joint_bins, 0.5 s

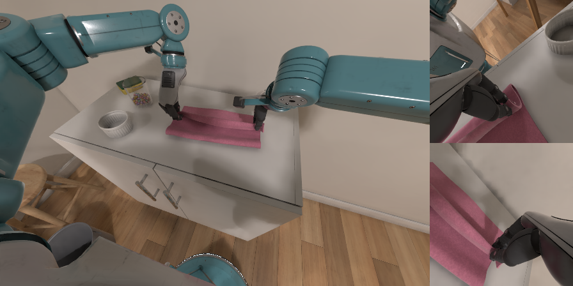R joints 117 19 -94 105 61 -79 82, 571 -3 57, 0 0 -100, 99 16 0, 1, tips 15 35 126, 21 51 126, 5 51 125. L joints 120 40 -100 83 121 -105 -127, 534 250 57, 18 1 -98, 97 15 18, 0, tips 15 -38 125, 22 -53 126, 2 -51 126. Torso joints 128. Camera 226 23 370, 59 19 -79, 30 -95 0

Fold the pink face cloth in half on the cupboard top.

123 126 125 123 123 132 127 0 128 128 128 128 128 128 128 128 128 124 127 128 126 123 132 125 0 128 128 128 128 128 128 128 128 128 128
